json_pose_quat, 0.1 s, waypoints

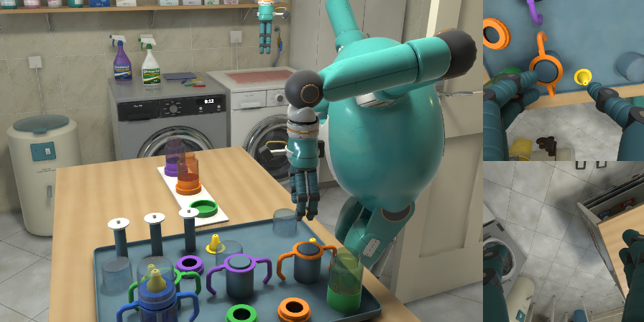R 336 -284 338, 0 0 -100, 0 100 0, 126, tips 0 -75 146, 12 74 147, -12 74 147. L 243 620 155, -1 0 -100, 20 -98 0, 55, tips 0 36 145, 12 -35 146, -12 -35 147. Base. Camera 300 1451 580, 7 -93 -37, -100 -7 0
{"right": {"position": [0.336, -0.284, 0.338], "rotation": [0.001, 0.000, 1.000, 0.001], "gripper": 0.126, "thumb": [0.000, -0.075, 0.146], "index": [0.012, 0.074, 0.147], "middle": [-0.012, 0.074, 0.147]}, "left": {"position": [0.243, 0.620, 0.155], "rotation": [0.001, 0.995, 0.101, -0.005], "gripper": 0.055, "thumb": [0.000, 0.036, 0.145], "index": [0.012, -0.035, 0.146], "middle": [-0.012, -0.035, 0.147]}, "base": [0.000, 0.000, 0.000]}

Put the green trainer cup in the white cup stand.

{"left": {"position": [0.194, 0.680, 0.155], "rotation": [0.000, 0.995, 0.097, -0.006], "thumb": [0.000, 0.037, 0.145], "index": [0.012, -0.036, 0.146], "middle": [-0.012, -0.036, 0.147]}}
